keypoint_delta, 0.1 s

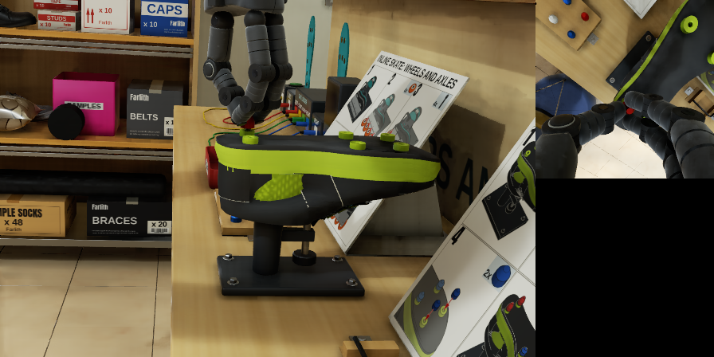R -20 139 857, 8 100 -5, 71 -9 -70, 0, tips 0 -10 176, 15 9 178, -15 9 177. Base. Camera 359, 2 26 97, 100 -7 0

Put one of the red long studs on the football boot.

R499500501504501500500500496t500504498i500498499m500498499 B500500500
